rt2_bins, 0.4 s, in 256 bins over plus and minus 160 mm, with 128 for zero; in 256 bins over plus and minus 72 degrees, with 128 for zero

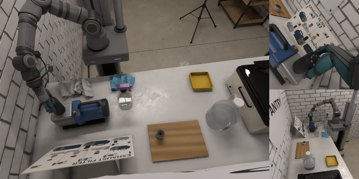R 488 -221 231, -1 -1 -100, 97 24 -1, 69, tips 13 -1 105, 18 82 105, 3 80 106. Base. Camera 879 139 923, -51 6 -86, 14 99 -2

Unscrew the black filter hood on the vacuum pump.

0 129 129 128 129 128 52 40 128 128 128 128 127 128 128 128 128 128 128 128
